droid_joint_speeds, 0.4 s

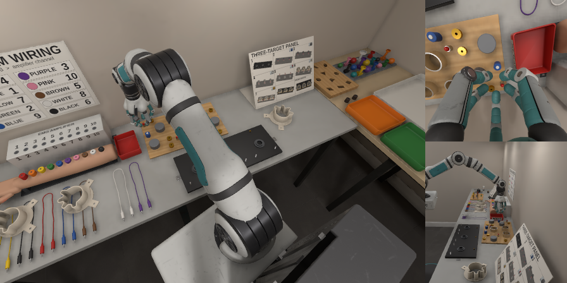R joints -1 51 73 0 56 -12, 717 7 127, 0 0 -100, 98 21 0, 32, tips 0 -24 146, 23 -7 146, 14 19 147, -14 19 147, -23 -7 147. Torso joints 714. Base. Head -37 54. Camera 3 143 851, 47 -36 -81, -60 -80 0

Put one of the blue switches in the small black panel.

[0.00, -0.02, 0.00, 0.00, 0.02, 0.00, 0.80, 0.000, 0.000, 0.000, 0.000, 0.000, 0.000, 0.000, 0.000, 0.000, 0.000, 0.000, 0.000, 0.000, 0.000, 0.000, -0.076, 0.000, 0.000, 0.000, 0.00, 0.00]
